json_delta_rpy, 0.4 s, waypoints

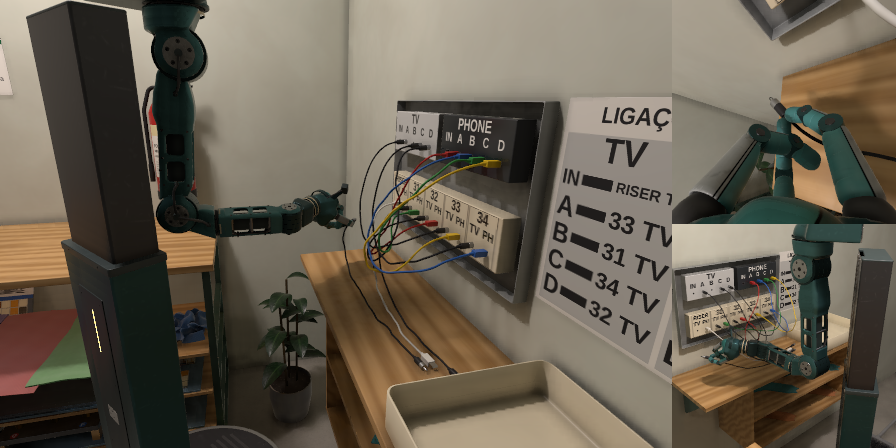R 493 -140 143, 85 -13 -51, -52 -27 -81, 15, tips 0 29 105, 9 5 152, -7 4 151. Base. Camera -421 -826 493, 75 60 -30, 63 -78 1

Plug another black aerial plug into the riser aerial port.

{"arm": {"position": {"x": 26.2, "y": -30.3, "z": 57.1}, "rotation": {"roll": -11.0, "pitch": -2.2, "yaw": -22.6}, "grip": 0.00, "thumb": {"thumb_x": 0.0, "thumb_y": -0.1, "thumb_z": 0.1}, "index": {"index_x": -11.7, "index_y": -6.8, "index_z": -6.8}, "middle": {"middle_x": 11.6, "middle_y": -6.2, "middle_z": -7.1}}}
